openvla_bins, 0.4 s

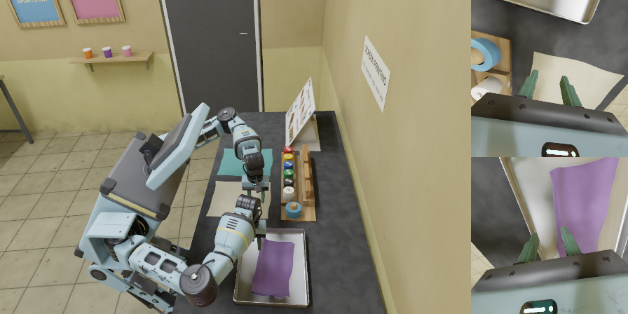R 62 336 1282, 9 81 58, 99 0 -15, 44. L 92 187 1484, 8 81 58, -99 0 14, 44. Base. Camera 1112, -9 -81 -58

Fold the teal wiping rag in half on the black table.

128 128 128 128 128 128 102 128 128 128 128 128 128 102 120 175 128
